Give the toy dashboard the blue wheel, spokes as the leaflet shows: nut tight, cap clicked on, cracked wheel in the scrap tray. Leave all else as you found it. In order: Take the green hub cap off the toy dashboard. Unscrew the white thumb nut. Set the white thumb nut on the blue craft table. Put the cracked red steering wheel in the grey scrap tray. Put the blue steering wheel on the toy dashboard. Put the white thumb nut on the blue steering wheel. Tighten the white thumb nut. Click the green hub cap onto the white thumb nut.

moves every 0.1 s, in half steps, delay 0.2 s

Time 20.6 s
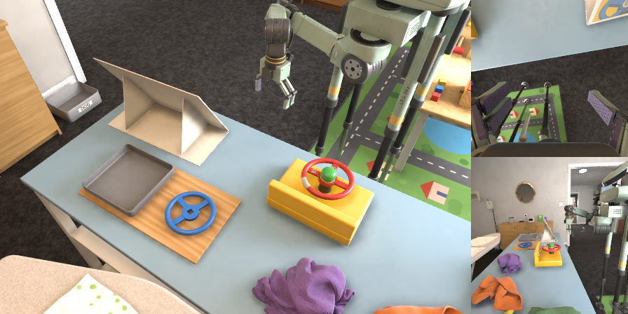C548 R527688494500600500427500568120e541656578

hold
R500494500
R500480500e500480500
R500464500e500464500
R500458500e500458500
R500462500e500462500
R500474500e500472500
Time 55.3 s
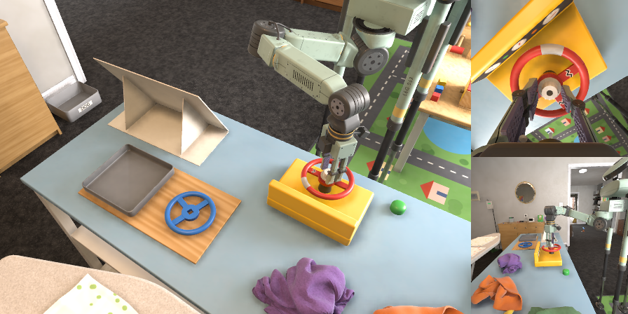C548 R562689414500600500477500597040e519632493

R500498500498618499500e500496504
R500500500500616500500e499498502
R500502500500618500500e498502499
R502502501500618500500e502496501
R500500500500616500500e500504500
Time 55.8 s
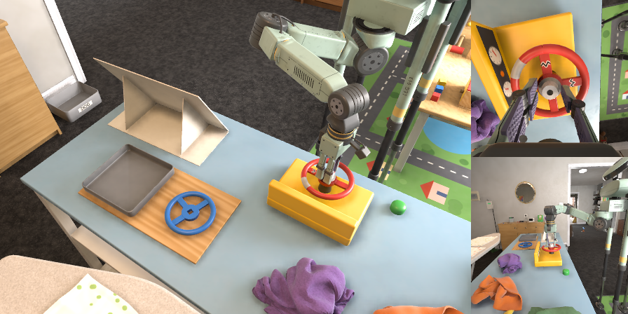C548 R562689414500600500577500564040e520628494

R500498500500620500500
R500500500500618500500e498504499
R500500500500620500500e498502499
R501500498500618500500e498504499
R500500500500618500500e500500500
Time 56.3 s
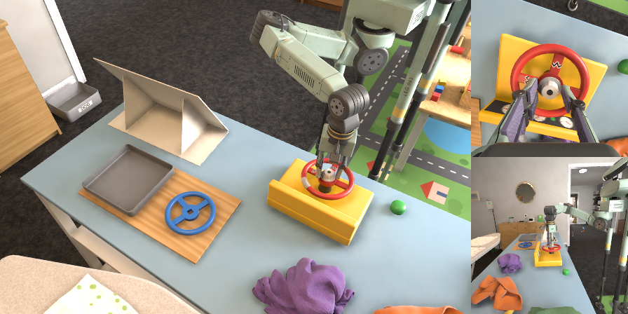C548 R562689414500600500592500460040e520628494

R500500500500620500500e501498503
R499500502500616500500e498502499
R500500500500610500479
R500500500500566500500
R500500500500524500500
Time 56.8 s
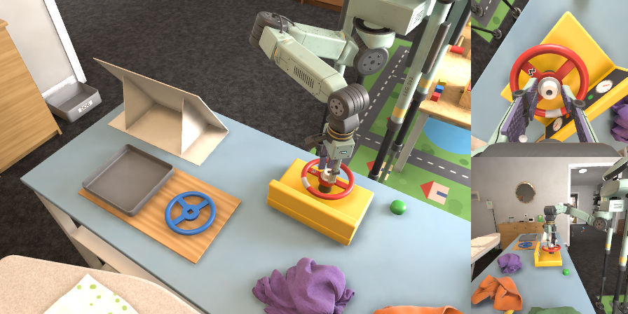C548 R562689414500600500503500400040e520628494

R500500500500504500500
hold
hold
hold
hold
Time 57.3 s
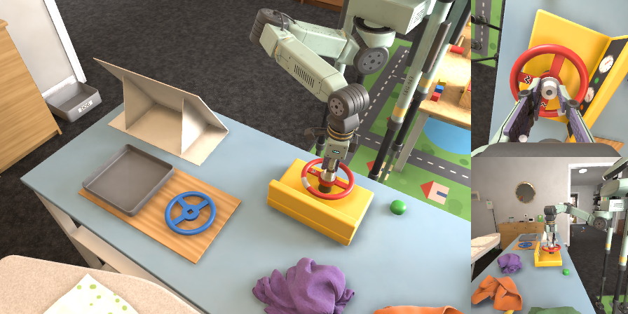C548 R562689414500600500474500404028e521626494

R500500500500450500500e493524496
R500500500500402500500
R500500500500384500500
R500500500500384500500
R500500500500382500500
R500500500500382500500
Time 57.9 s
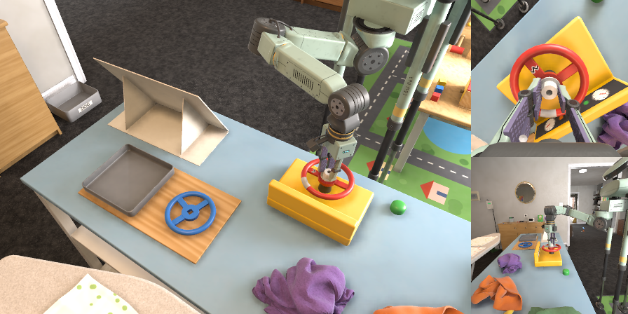C548 R562689414500600500542500409027e519632493

R500500500500382500500e493538492
R500500500500380500500
R498500499500382500500
R498500499500384500500e499506497
R498500499500384500500e502494501
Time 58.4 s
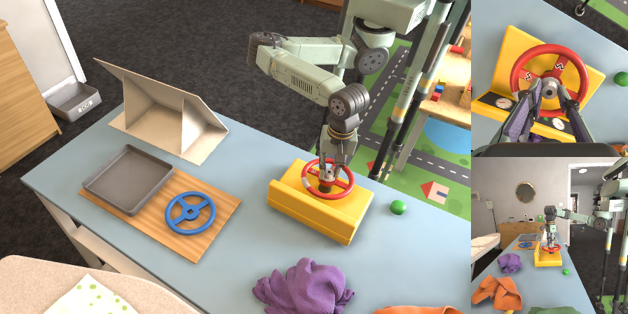C548 R562689414500600500600500498027e517641491

R498500499500384500500
R498500499500382500500e500504500
R498500499500382500500e501490503
R498500499500382500500
R498500499500382500500e499506497
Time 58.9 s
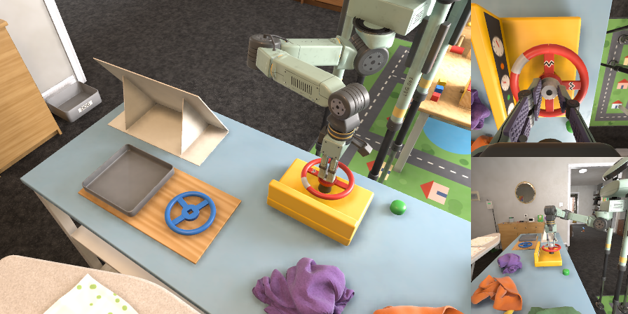C548 R562689414500600500547500588027e517643491

R499500497500382500500e502490501
R499500497500382500500
R499500497500384500500e499510497
R499500497500384500500e501488503
R501498498500380500500
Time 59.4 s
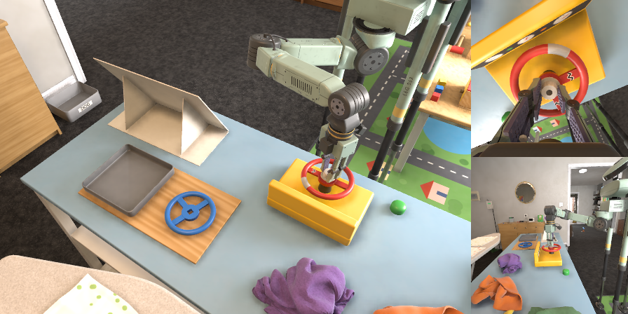C548 R562689414500600500451500587027e517642491

R501496498500382500500
R501494498500384500500
R500494500500392500500
R500498500500432500500
hold
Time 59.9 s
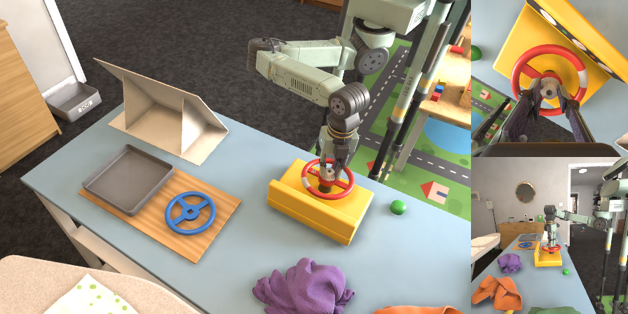C548 R562688414500600500400500495027e517645490

R500500500500496500500
hold
hold
R501484498
R505470496500504500500
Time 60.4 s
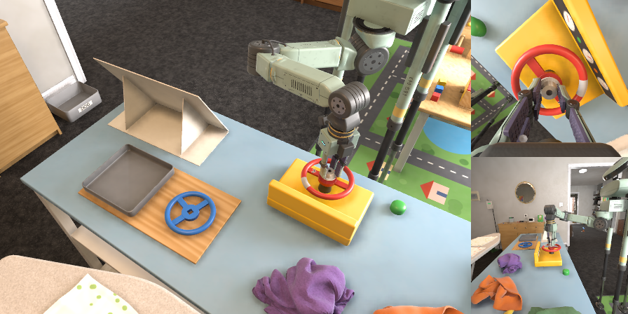C548 R562688414500600500406500465027e517646489

R523464483500518500500
R544470467500534500500
R568488449500552500500
R586506433500566500500
R595512425499572502500
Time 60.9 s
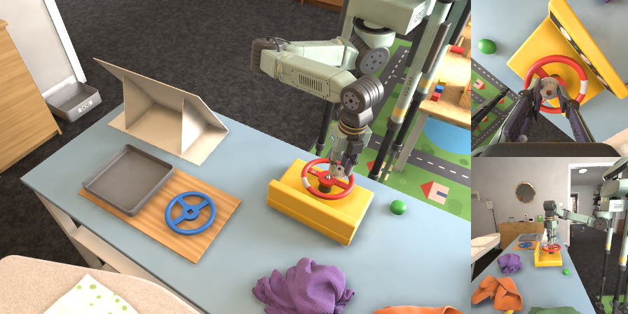C548 R568681409500600500402500482027e519641484

R597512426497572501500
R597514426498572499500
R589524431498568499500
R569556447498554499500
R544588467496536500500
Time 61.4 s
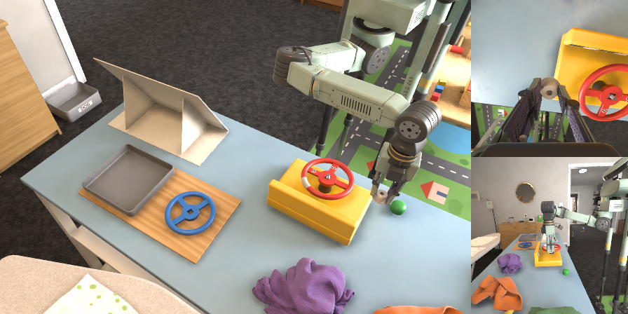C548 R594684389500600501412499547027e535635459

R520600484497518498500
R507596495
R500582500
R499560502
R499536502
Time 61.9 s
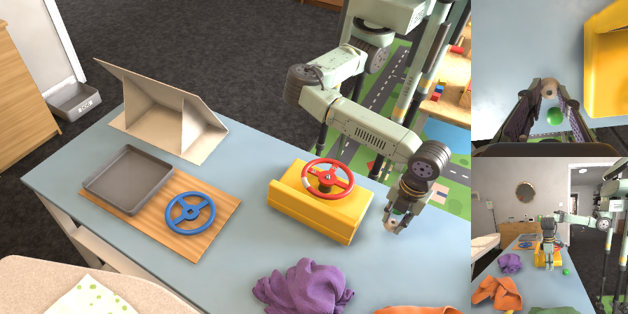C548 R602705382500600500425500566027e542643449

R499524502
R499512502
R500504500
hold
hold
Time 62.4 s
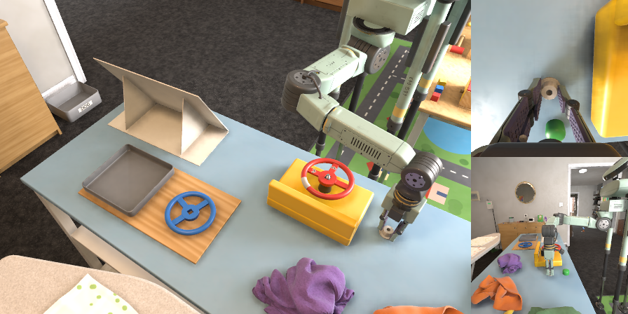C548 R602715383500600500425500566027e541648449

R498502499500500500519
hold
hold
hold
hold
hold
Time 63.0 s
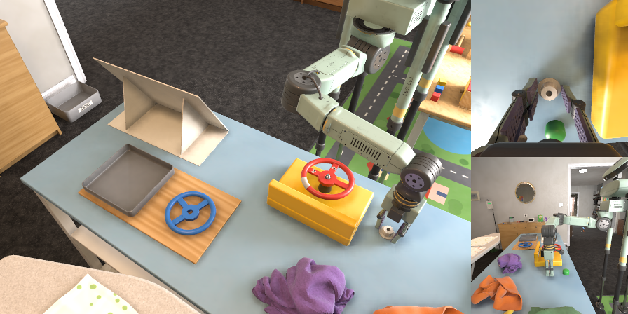C548 R602715382500600500425500566045e541648449

R502490501
R502472501
R500444500
R500414500
R495392504500504500500
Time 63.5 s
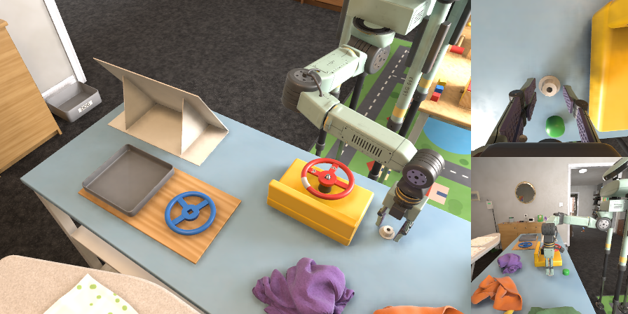C548 R602711383500600500425500566047e541646449

R489384512500510500500
R469406531502524501540
R441446556502546501540
R420480577500564500540
R413500582500570500540
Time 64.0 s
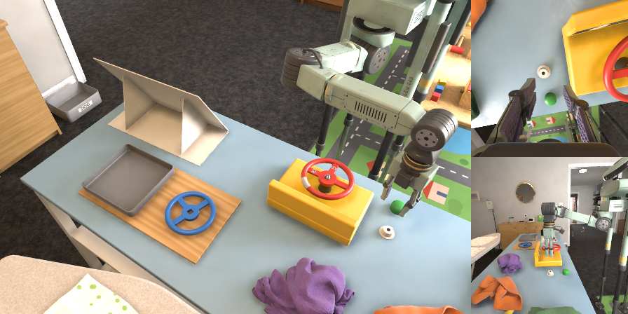C548 R597684387500600500435500576049e540633454

R412508583503570499540
R412512583503570499540
R417512578503564499537
R429510566503554499500
R447508550502542501500
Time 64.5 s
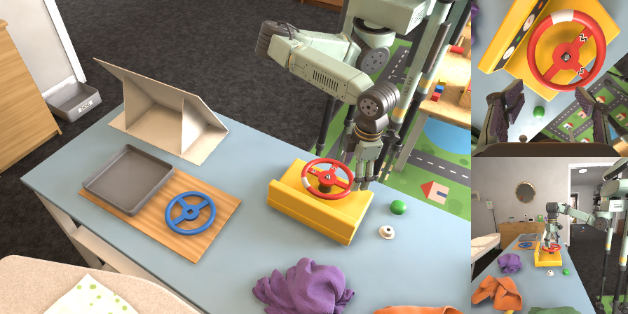C548 R574685410500600499494501600091e524628482

R466506532502528501500
R481504517502514501500
R492502507500506500500
hold
hold
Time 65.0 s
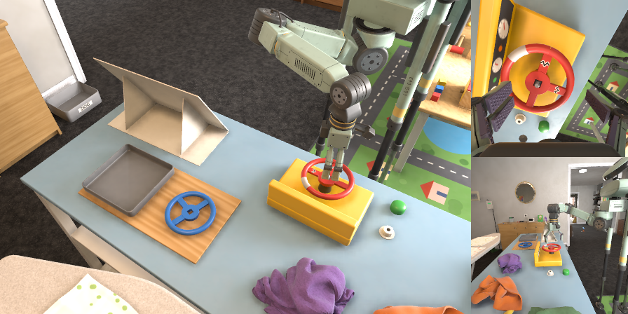C548 R563686420500600500522500598114e519627499

hold
R500514500
R500528500
R500540500
R500544500
R500536500
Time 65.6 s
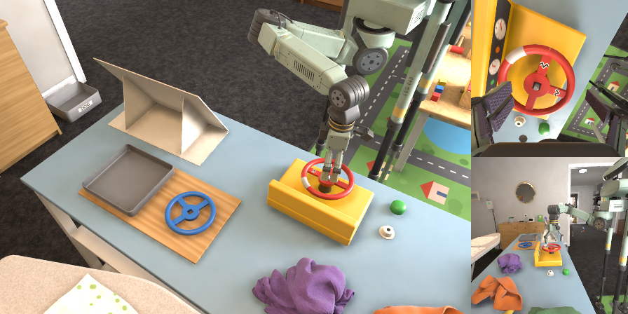C548 R563689420500600500523500597114e519628499

R500526500
R500514500
hold
hold
R500500500500500500477
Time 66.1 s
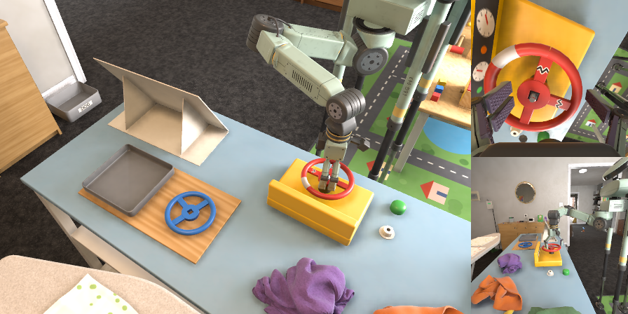C548 R563697420500600500523500597114e518632498

hold
hold
hold
hold
hold
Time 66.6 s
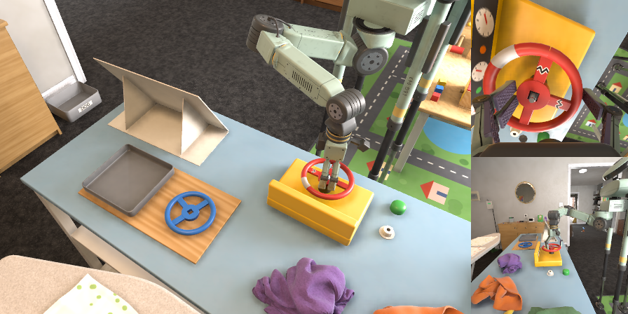C548 R563698420500600500523500597101e518632498

R500496500
R500484500
R500468500
R499454502
R500448500
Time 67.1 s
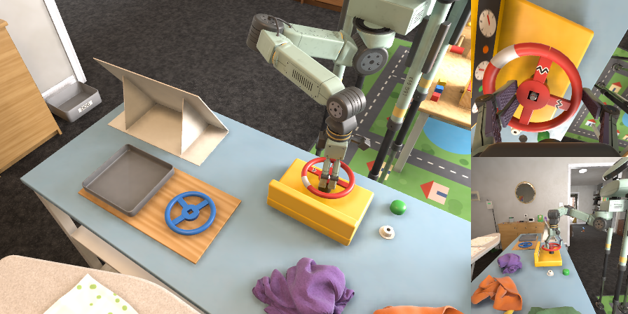C548 R563695420500600500523500597101e518631498

R500454500
R500470500
R500486500
R500496500
hold
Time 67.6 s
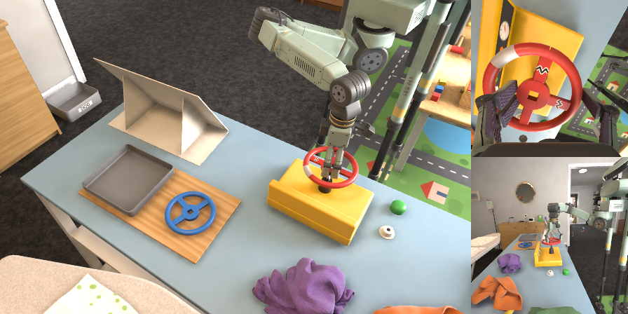C548 R563684420500600499523501597101e520626499

hold
R485500489500492500500
R466500474500482500500
R440500455500468500500
R417500440500456500500
R403500432500450500500
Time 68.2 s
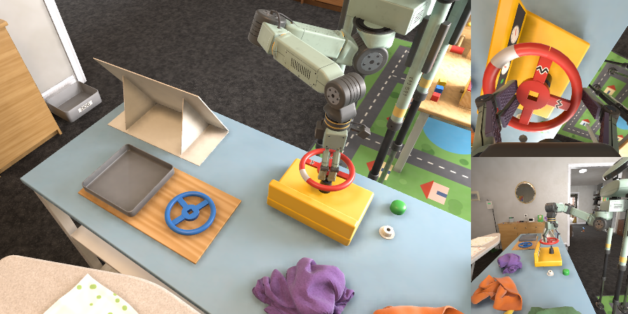C548 R560684417500600500516500599101e519628498

R399500427499448502500
R412500437498454503500
R425498446498462503500
R448500462498474503500
R470500476499484502500
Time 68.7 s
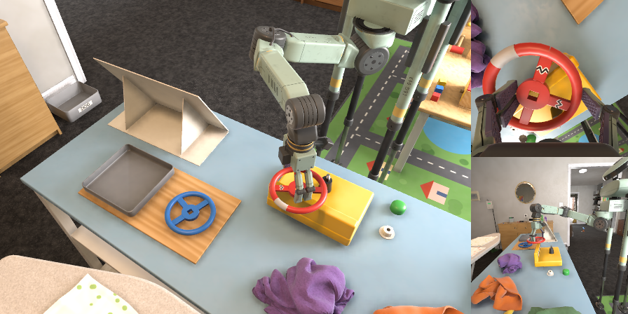C548 R533684399501600501469500595101e520635488

R487500490499492502500
R497498498
hold
hold
hold
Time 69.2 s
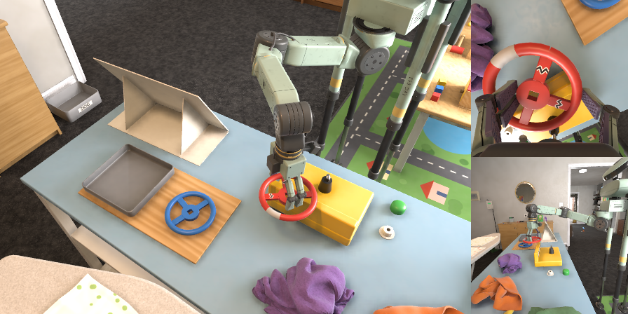C548 R527684394500600501459499591101e521636483

B502498500
B504493499
B508488497
R497500501498500499500 B511484496
B514480496
B516475496
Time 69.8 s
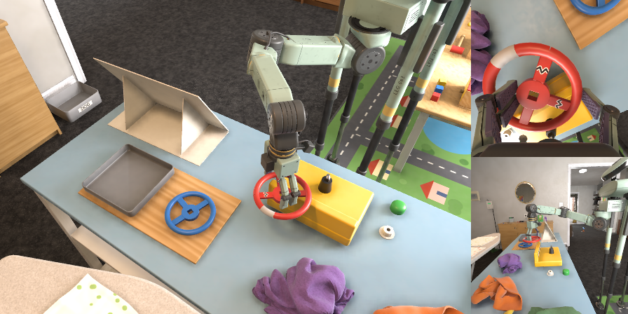C548 R524684395500600501460499591101e517636484

R500500500 B519472495
B522468493
B524465493
B525462493
B526459492
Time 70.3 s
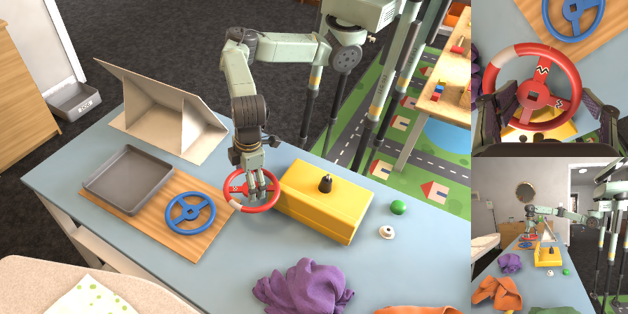C548 R501684401500600500462500592101e499636490

B527459491
B528458491
B529457492
B529456492
B529456492
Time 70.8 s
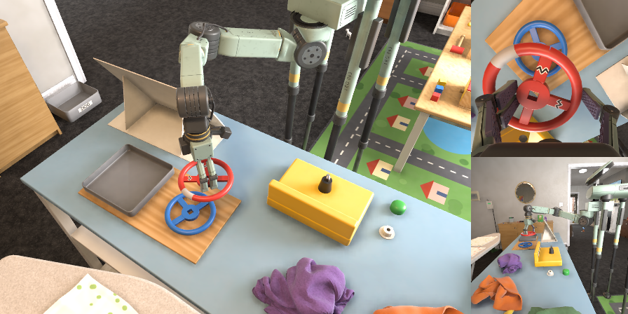C548 R470684410500600500465500594101e471636499

B528457491
B527460492
B525463492
B524465493
B522467494
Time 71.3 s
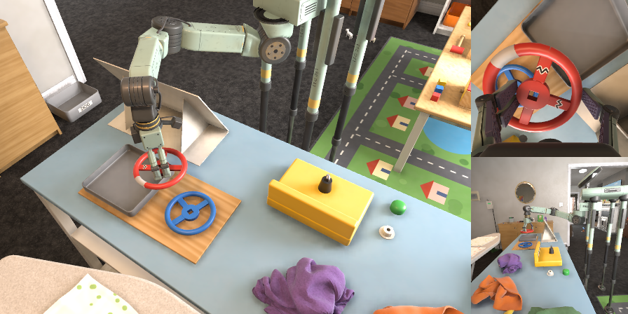C548 R438684420500600500467500595101e442637509

B520470494
B517473495
B514478496
B512482496
B509487497
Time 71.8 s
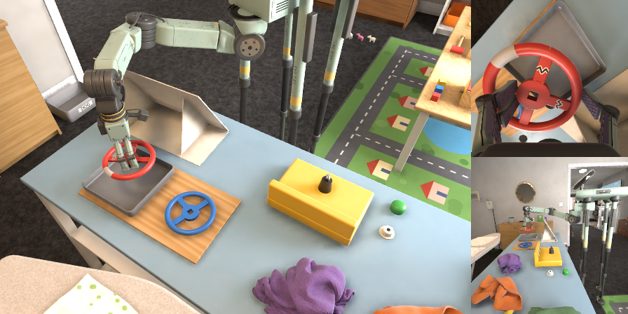C548 R417685427500600500469500595101e421637517

B506492498
B503496499
hold
hold
hold
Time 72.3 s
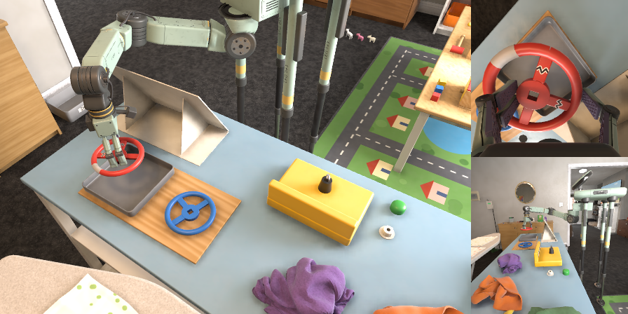C548 R409684431500600500470500596101e412637520

Re505476503
Re513448505
Re520434505
Re526432503
Re528434500
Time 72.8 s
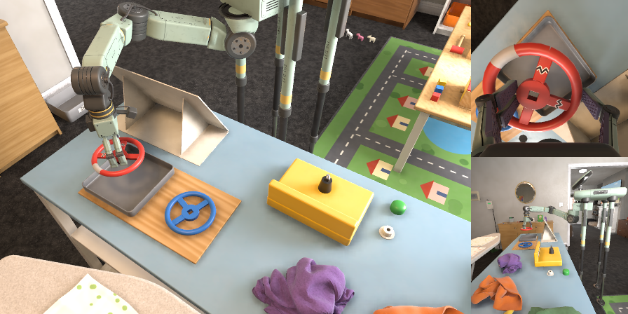C548 R409685431500600500470500595101e414631521

Re531436494
Re534440492
Re532452493
hold
hold
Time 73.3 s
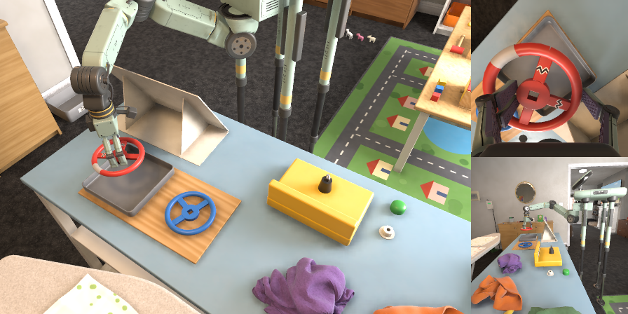C548 R409685431500600500470500596101e422614520

hold
R502514501
R502534501e479532504
R501560503e461564508
R500578504e455584511
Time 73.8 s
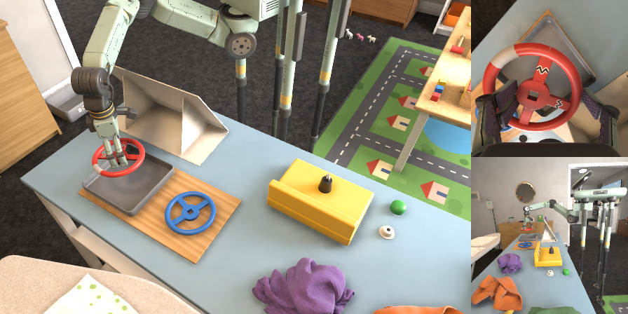C548 R409685431500600500470500596101e424611519

R502580505e460586510
R505570503
R503550502e487538502
R502530501
hold
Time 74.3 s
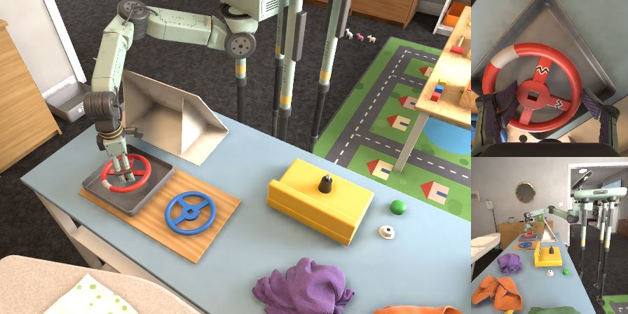C548 R409706432500600500470500596101e414630521

R500504500
hold
hold
hold
Re510470494
Re523442488
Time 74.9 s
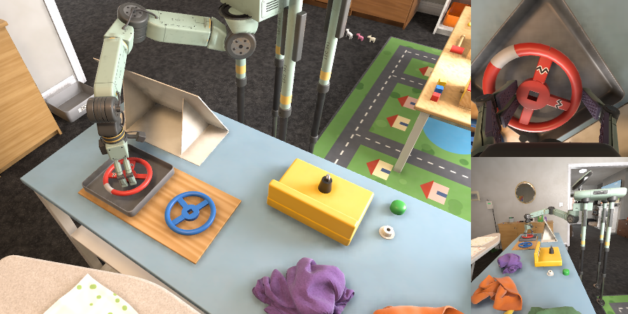C548 R409709432500600500470500596101e413633521

Re530434483
Re531438481
Re535440478
Re535448478
R500498500e528464483
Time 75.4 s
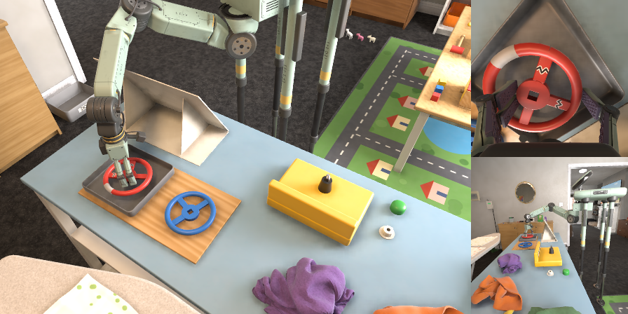C548 R410709432500600500470500595101e419620517

hold
hold
hold
R500508500
R500520500e490516501
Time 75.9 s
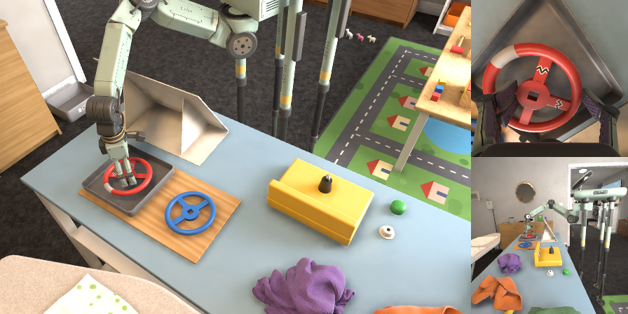C548 R409708432500600500470500596101e425612514

R500528500e482528504
R500528500e478534506
R500522500
R500516500e488522505
R500508500
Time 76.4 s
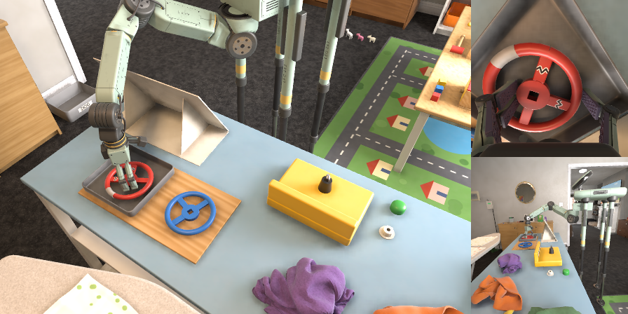C548 R409714432500600500470500596101e421617514

hold
hold
hold
R500500500500500500514
R500500500500500500513
hold
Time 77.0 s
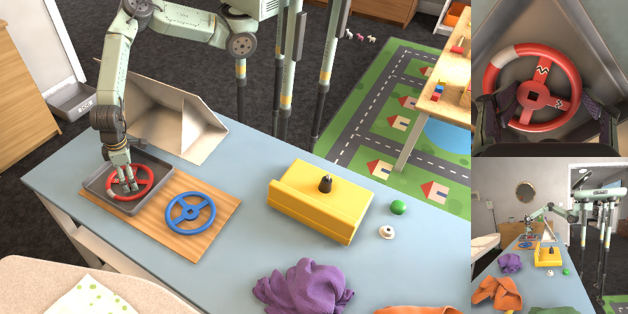C548 R409716432500600500470500596101e420620515

hold
hold
hold
R502492501e497504505
R502478501e493508512
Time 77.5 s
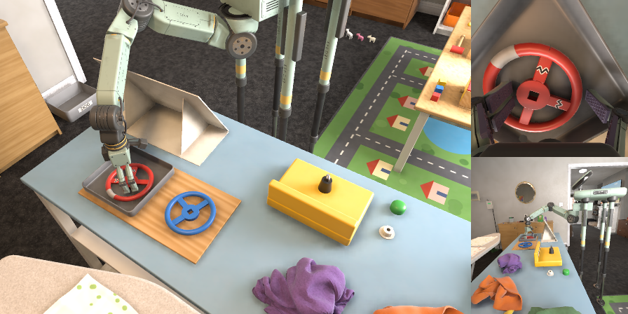C548 R409716432500600500470500596114e420620515

R501456498e489510519
R504428497e486512524
R523424488500496500500e486520513
R554446469500488500500e488538489
R579474453500482500500e496540461
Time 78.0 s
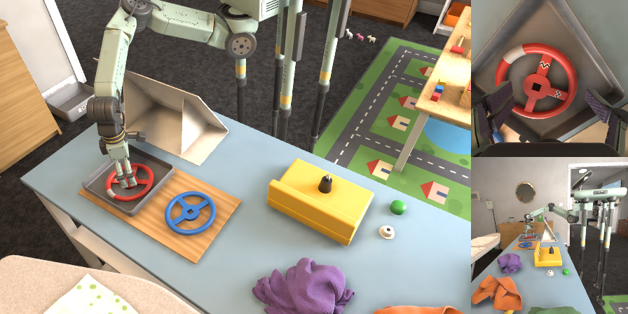C548 R410709432500600500470500596114e418622519

R590496443502480501500
R596508439502478501500
R595512441501478498500
R592512442499480497500
R589512444498480499500
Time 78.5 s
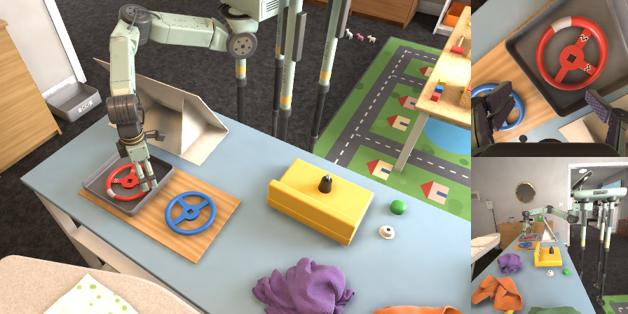C548 R430699419499600500456500590114e419629508

R584510449500480500500
R570508457500484500500
R553506468498490499500
R531504481497494501500
R519502490
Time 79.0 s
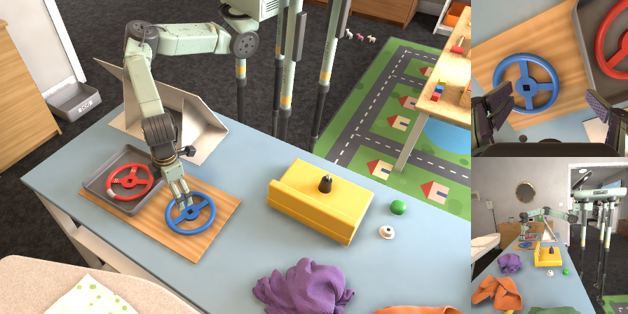C548 R451702406500600501441500581114e427633490

R509500496500498500500
hold
hold
hold
hold
